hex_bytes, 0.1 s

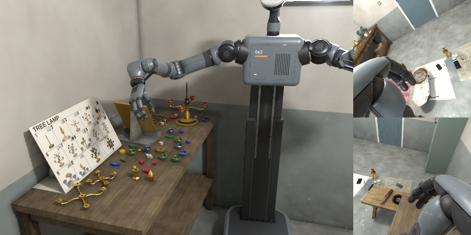R -131 460 1344, 44 88 -16, -41 4 -91, 57, tips 17 10 123, 27 83 125, 6 84 124, -13 40 67. L 661 385 1086, -2 100 -2, -7 2 100, 58, tips 17 -10 123, 27 -84 124, 6 -84 124, -13 -40 66. Base. Camera 810, -1 34 94, 100 2 0

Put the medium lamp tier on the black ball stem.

7FD8007FD80080080067C80080080080080080080080080080080080080080080080080080064C800800800800800800800800800800800800800800856
